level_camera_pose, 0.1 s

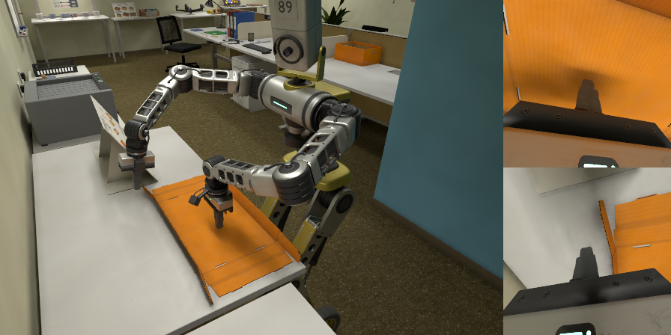R -407 651 1009, -14 99 -8, 84 16 52, 0. L -106 698 854, 0 100 0, -53 0 85, 0. Base. Camera 727, 0 50 87, 100 0 0
R398663502486599492584516552000 L473674464500600500447500585000 B500500500

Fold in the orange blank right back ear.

R397664504486599491584517551000 L474679464500600499448500585000
